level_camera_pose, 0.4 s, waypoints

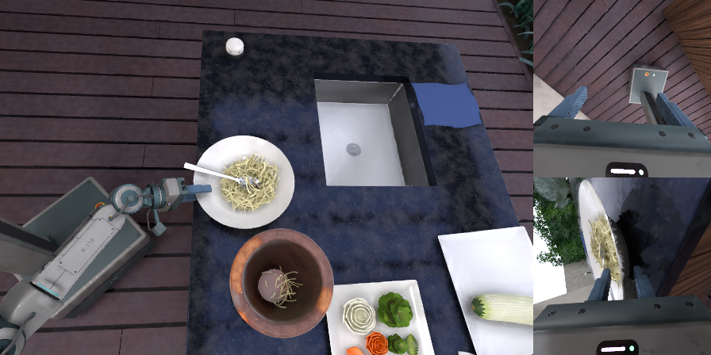R -86 868 321, 84 45 29, -43 89 -15, 36. L -710 477 908, 0 100 0, 73 0 -68, 110. Camera 1840, 10 91 39, 99 -11 0
R479717330584545529457589485036 L322619477500600500573500432110

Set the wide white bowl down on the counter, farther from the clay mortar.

R482719332
